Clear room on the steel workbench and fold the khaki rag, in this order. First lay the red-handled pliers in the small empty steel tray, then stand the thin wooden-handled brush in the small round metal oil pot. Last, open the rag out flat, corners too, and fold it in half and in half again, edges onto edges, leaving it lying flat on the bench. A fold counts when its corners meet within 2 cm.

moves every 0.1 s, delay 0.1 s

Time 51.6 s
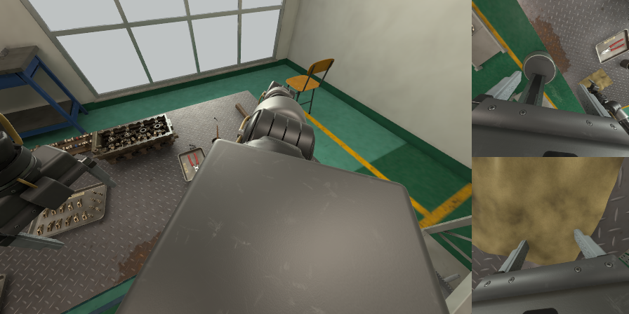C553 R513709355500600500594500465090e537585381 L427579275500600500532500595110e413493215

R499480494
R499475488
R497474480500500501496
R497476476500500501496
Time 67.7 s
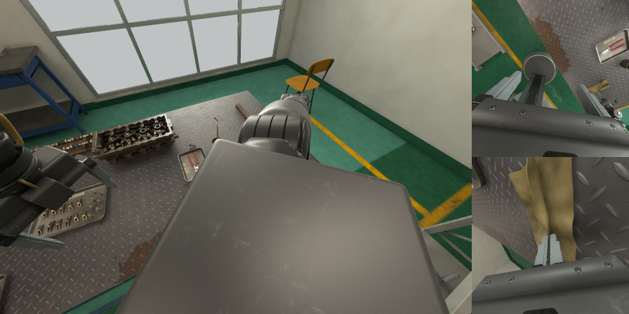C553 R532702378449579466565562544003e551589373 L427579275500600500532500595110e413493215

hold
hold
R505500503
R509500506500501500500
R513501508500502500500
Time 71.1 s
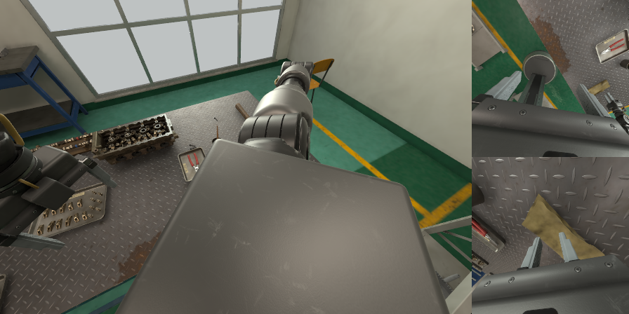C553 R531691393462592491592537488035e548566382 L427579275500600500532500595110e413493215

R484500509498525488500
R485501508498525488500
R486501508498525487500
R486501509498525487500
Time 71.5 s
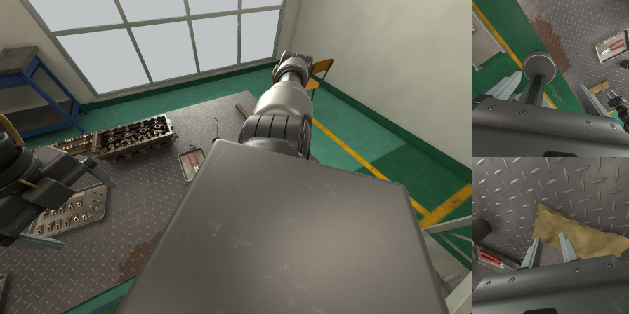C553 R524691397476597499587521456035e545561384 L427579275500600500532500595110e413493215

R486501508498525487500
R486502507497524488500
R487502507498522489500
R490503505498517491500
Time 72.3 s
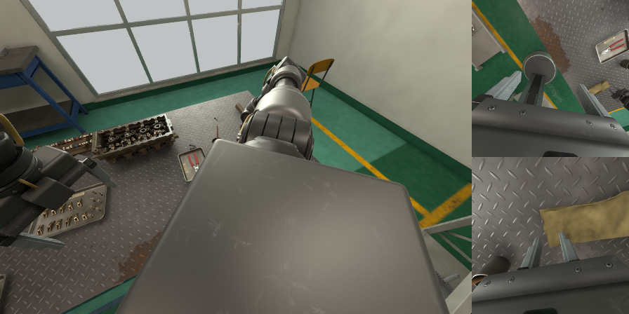C553 R516692401501600500559500419035e541567384 L427579275500600500532500595110e413493215

hold
R500508500
R499518500500501501500
R499528499
R499531499e493528495
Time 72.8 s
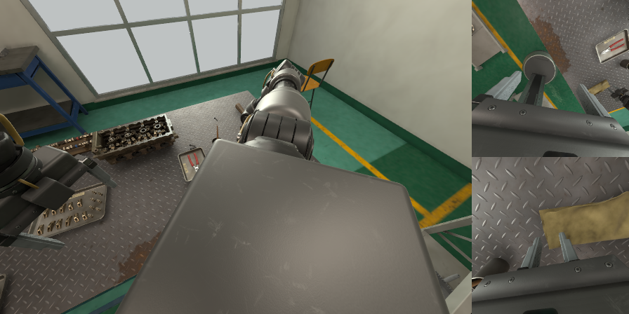C553 R516694401501600500559500419035e541571384 L427579275500600500532500595110e413493215

R499528499
R498522500
R500516500
R500513500
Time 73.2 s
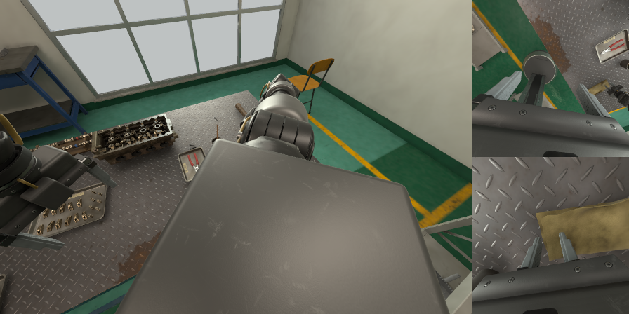C553 R516706401500600500558500419035e538581381 L427579275500600500532500595110e413493215

R500507500
hold
hold
hold
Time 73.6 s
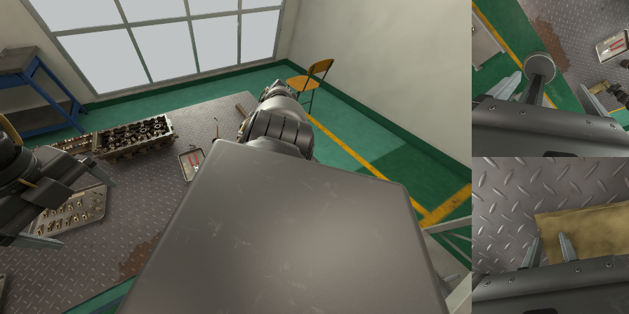C553 R516709401500600500558500419035e537584381 L427579275500600500532500595110e413493215

R500503500500501500496
hold
hold
hold
hold
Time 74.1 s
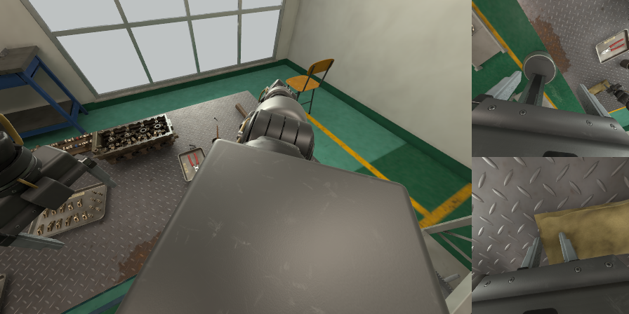C553 R516709402500600500558500418034e537584381 L427579275500600500532500595110e413493215

R500502500501500501496
hold
R500503500500500501496
R500503500500500500500
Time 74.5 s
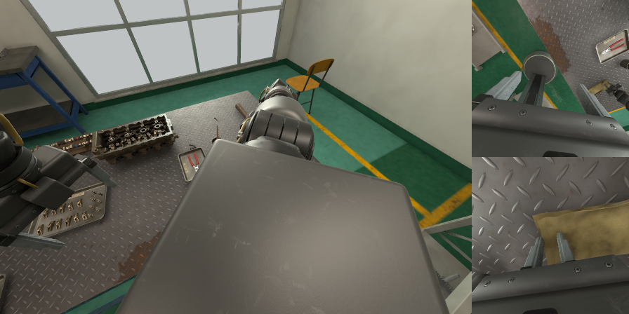C553 R516709401500600500558500418027e537584381 L427579275500600500532500595110e413493215

R500503500500500500496
hold
R500503500500500500496
hold
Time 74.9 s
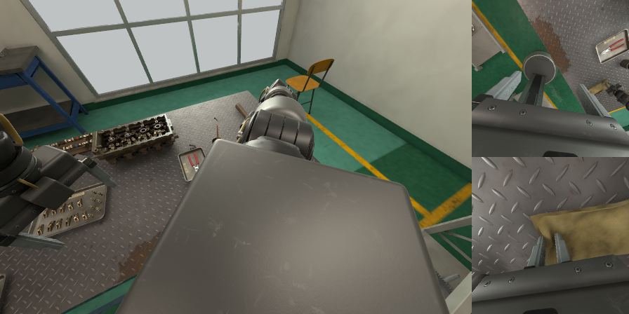C553 R516709401500600500558500418020e537584381 L427579275500600500532500595110e413493215

R500503500501500500496
hold
R500503500500500501497
hold
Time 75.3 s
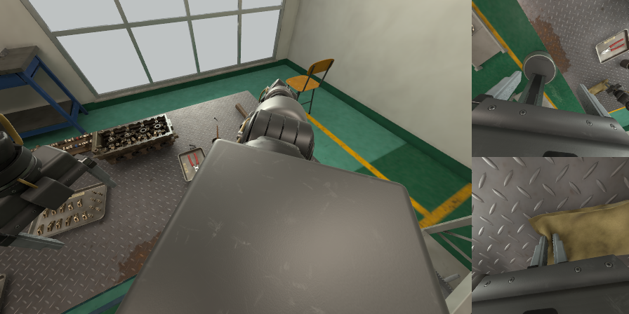C553 R516709401500600500558500418009e537584381 L427579275500600500532500595110e413493215

R500503500500500500497
hold
R500503500500500500497
hold
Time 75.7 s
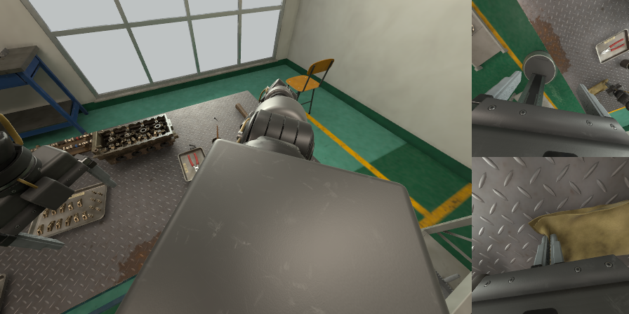C553 R516709401500600500558500418003e537584381 L427579275500600500532500595110e413493215

hold
R500503499500500500505
hold
hold
hold
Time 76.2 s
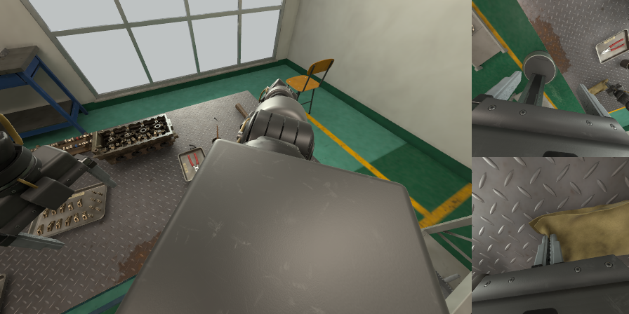C553 R516709401500600500558500418003e537584381 L427579275500600500532500595110e413493215

R500503499500500500505
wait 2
R501496497500500501500
R502489495501500501500
R504478494502500501500
R505472492502500501500
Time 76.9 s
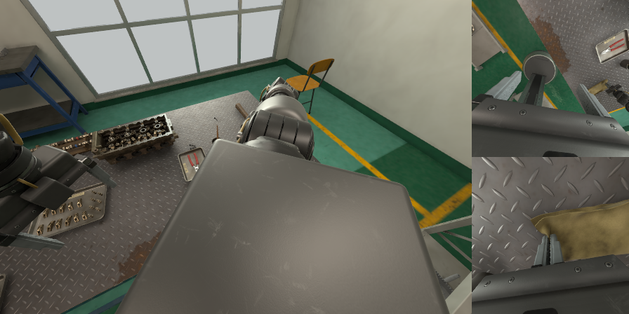C553 R516707400499600501558501418004e539581381 L427579275500600500532500595110e414493215

R504472492502500502500
R503480493
R502489497
hold
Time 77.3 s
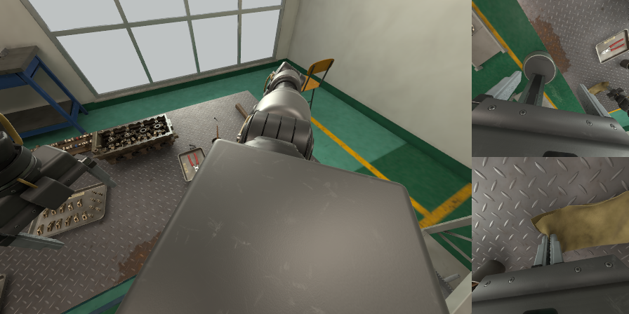C553 R518697398498600504558505419004e542570384 L427579275500600500532500595110e413493215

hold
hold
R500500499
hold
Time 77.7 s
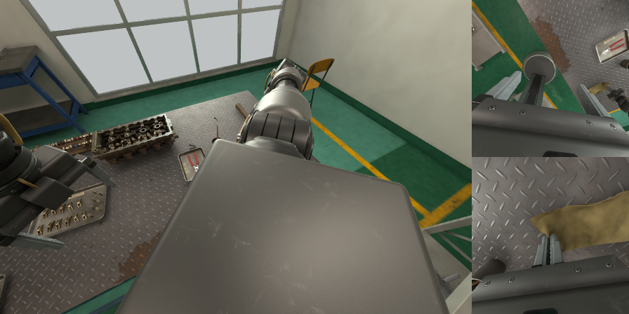C553 R518696397497600503558504419004e542569383 L427579275500600500532500595110e413493215

hold
R500500499
hold
hold
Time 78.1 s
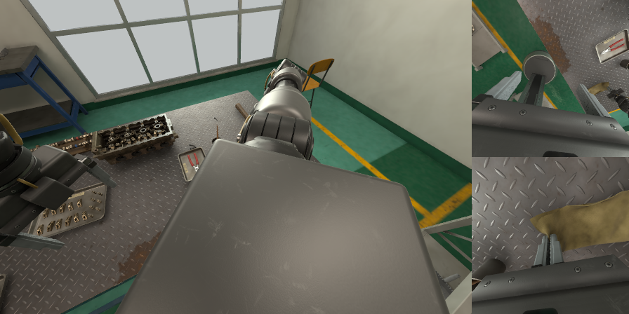C553 R518696397497600503558504419004e542569384 L427579275500600500532500595110e413493215

hold
R502492496502501501500
R505484492504500503500
R509476487506500504500
R513473483508500505500
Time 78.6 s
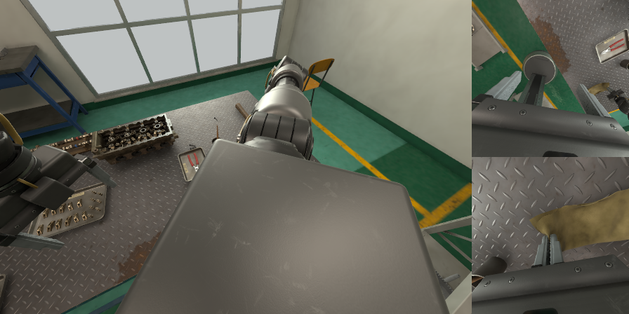C553 R519694396496600506557507418004e542565384 L427579275500600500532500595110e414493215

R515473478509499506500
R517477474508498506500
R518483472508497505500
R519490471508497505500
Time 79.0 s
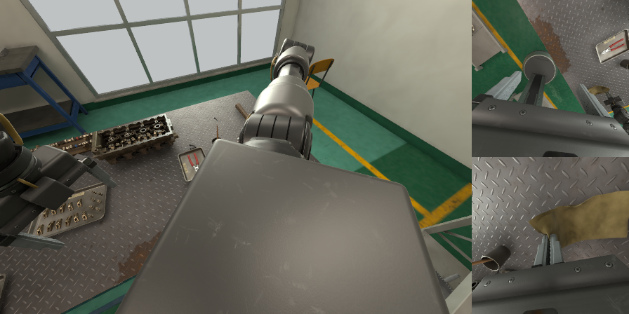C553 R523685389490598516557519420004e543553385 L427579275500600500532500595110e413493215

R520497470508497505500
R520502469508498505500
R519508469509499506500
R519513471509500506500
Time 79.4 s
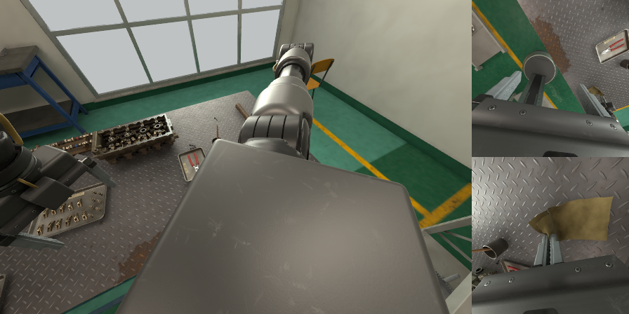C553 R531681378483595525559530425004e546556384 L427579275500600500532500595110e413493215

R519519473507500504500
R517523475504500503500
R512523480502500502500
R508519485
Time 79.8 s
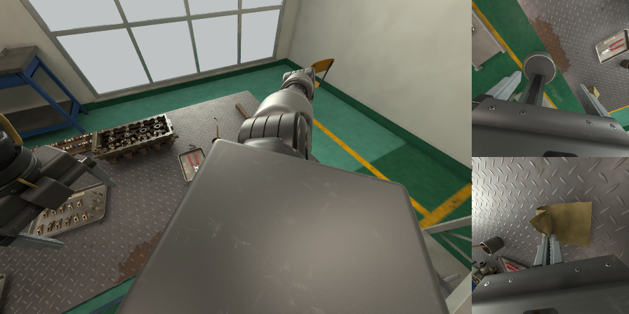C553 R539686367477591534557541429004e553573378 L427579275500600500532500595110e413493215

R504511492
R502505496
hold
hold
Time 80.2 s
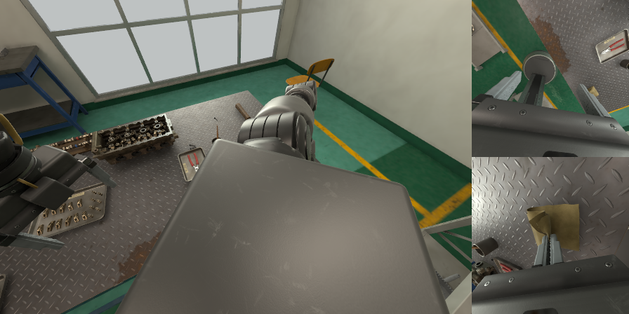C553 R542693362476590535556543429004e556580375 L427579275500600500532500595110e413493215

hold
hold
hold
R499499501
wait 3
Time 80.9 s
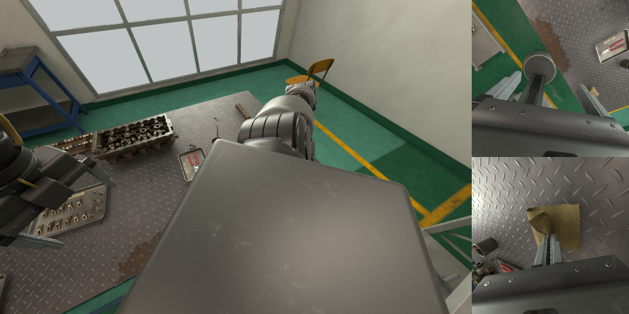C553 R542693362476591535556542429004e556580375 L427579275500600500532500595110e413493215

hold
R502505497
R503511494499500501500
R503516492
R503516493499500502500
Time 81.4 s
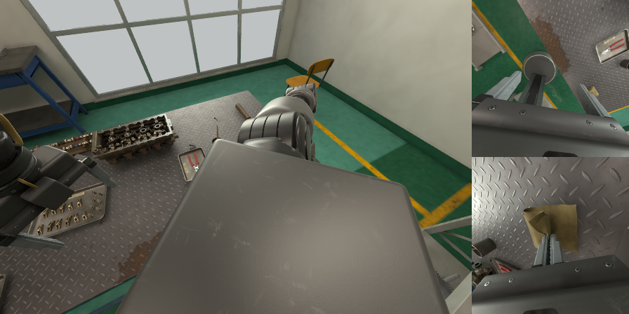C553 R542696361475591534556542429004e556582374 L427579275500600500532500595110e413493215

R503515493
R504514495
R503513495
R502512496
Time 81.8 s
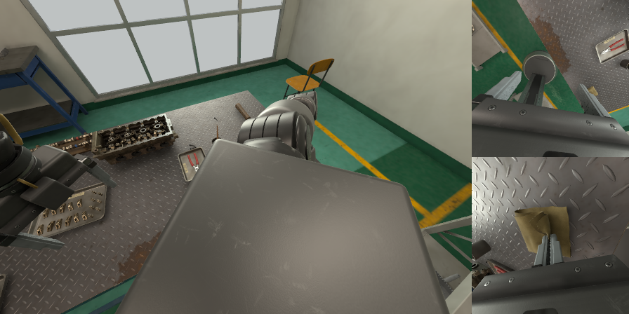C553 R543701358474590534556543429004e558587371 L427579275500600500532500595110e413493215

hold
R501502499
R501500500
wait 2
R500500500500500500517
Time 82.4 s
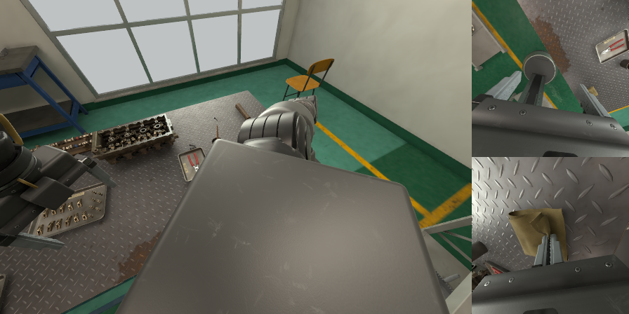C553 R544704357474590534556543429004e559590369 L427579275500600500532500595110e413493215

hold
hold
hold
hold
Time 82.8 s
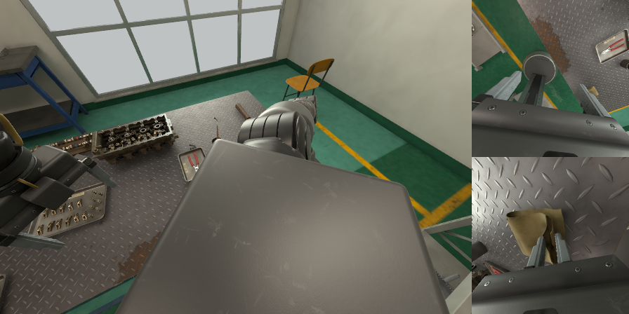C553 R544704358474590534556543429021e559590369 L427579275500600500532500595110e413493215

hold
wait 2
R501496499500500500503
R502490497
R502482497500497499512
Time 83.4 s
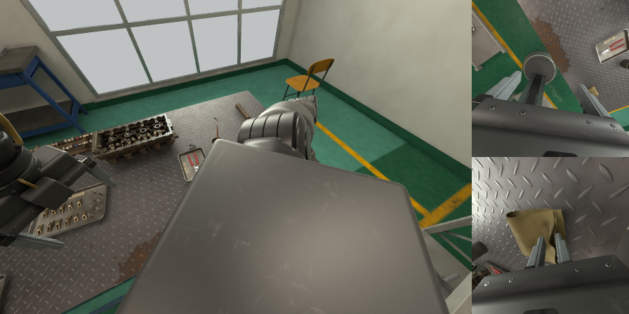C553 R544704357474590534555543429021e559589370 L427579275500600500532500595110e413493215

R499475498500493498500
R497477501499484495506
R497485502498473491500
R496493503498465488507
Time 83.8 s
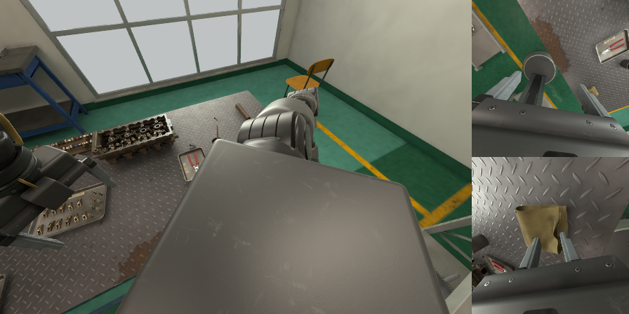C553 R544696357474591531564540434039e558583373 L427579275500600500532500595110e413493215

R495497503498461487500
R495498504497461487506
R495498505497461488500
R494498507497462488507
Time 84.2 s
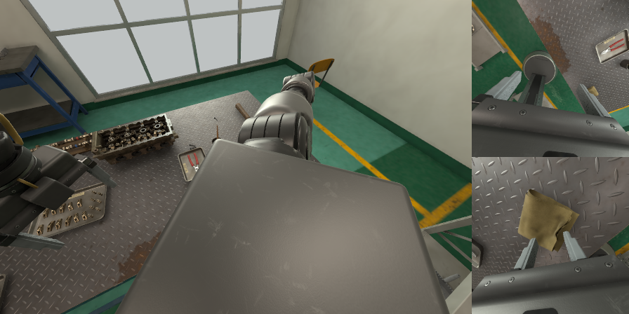C553 R543694358478596516593526474052e552573379 L427579275500600500532500595110e413493215

R494498507497462487500
R495498508498463487505
R496499507498465488500
R496499506498470490500
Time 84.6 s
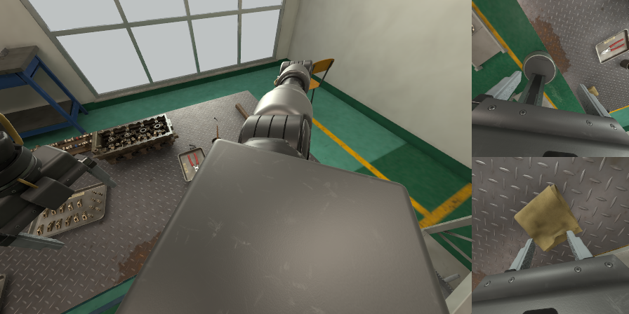C553 R541693361490599504597509524064e548565382 L427579275500600500532500595110e413493215

R497499505498478493500
R498499503499487495500
hold
R499500500500499499503
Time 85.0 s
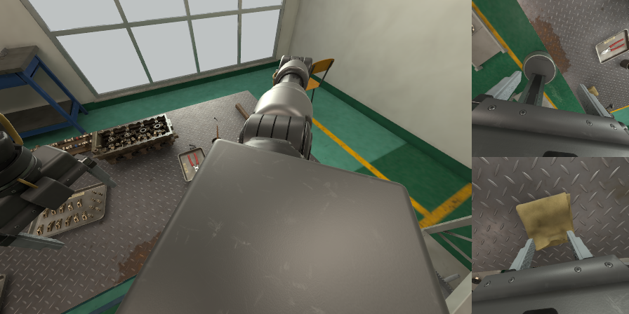C553 R540693363500600500585500553064e546563383 L427579275500600500532500595110e413493215

hold
hold
hold
hold
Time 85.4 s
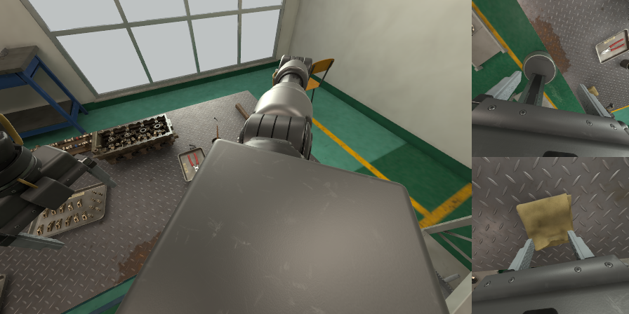C553 R539693363500600500584499554067e546563383 L427579275500600500532500595110e413493215

hold
R502506496
R504512493500500501506
R507519489
R508522488500500500508
R507521489
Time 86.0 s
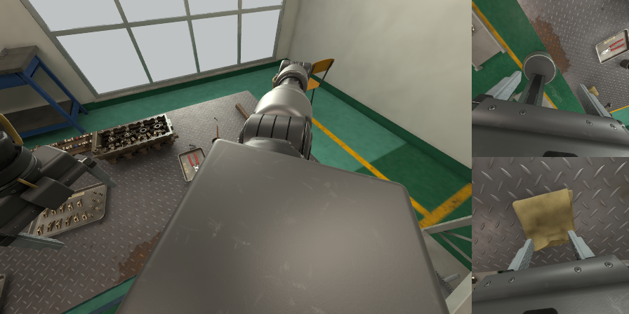C553 R541697361500600500584500554073e546567382 L427579275500600500532500595110e413493215

R505517491500500500500
R504513494
R503511494
R504510495
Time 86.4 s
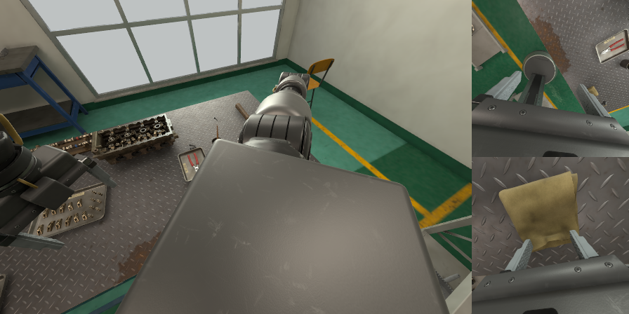C553 R543704357500600500584500554075e548575380 L427579275500600500532500595110e413493215

R503509495
R502506496
hold
R500502499
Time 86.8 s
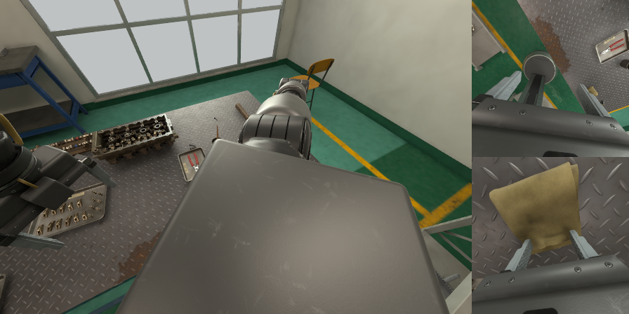C553 R544708355500600500584500554074e548579379 L427579275500600500532500595110e413493215

hold
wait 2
R500495500
R500486500
R501472503
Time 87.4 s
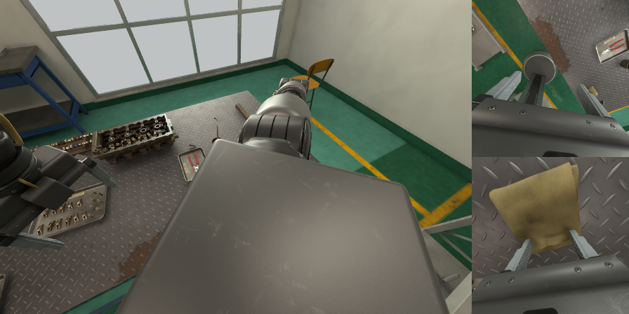C553 R544707355500600500584500554075e548578379 L427579275500600500532500595110e413493215

R502461505
R505454512
R507453519
R509456528
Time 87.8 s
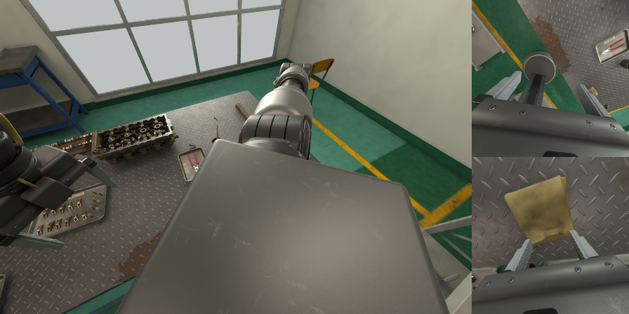C553 R545696356500600500584500554075e547565382 L427579275500600500532500595110e413493215

R510460532
R511464534e494458501
R510468530
R508475524
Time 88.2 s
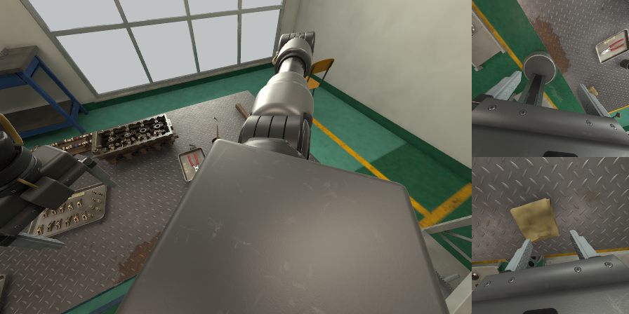C553 R549678369500600500584500554075e544547384 L427579275500600500532500595110e413493215

R506482516
R503491508
hold
hold
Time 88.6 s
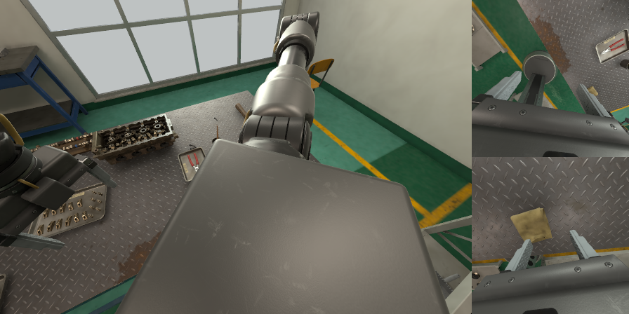C553 R551670377500600500584500554075e542538384 L427579275500600500532500595110e413493215

R500500500
hold
hold
hold
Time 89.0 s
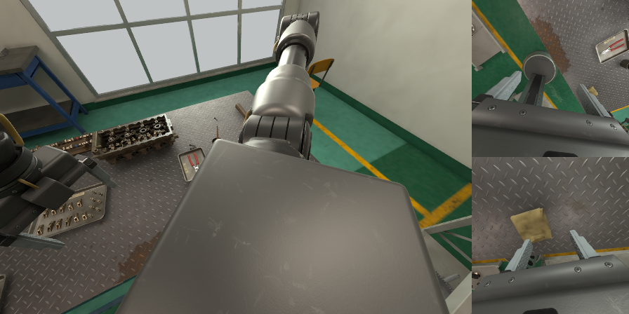C553 R551670377500600500584500554075e542538384 L427579275500600500532500595110e413493215

hold
R500500500
hold
hold
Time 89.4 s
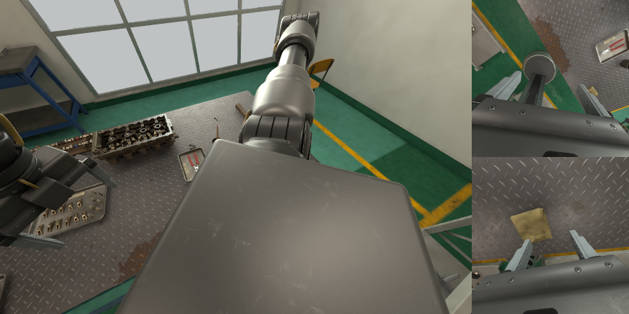C553 R551670377500600500584500554075e542538384 L427579275500600500532500595110e413493215

done
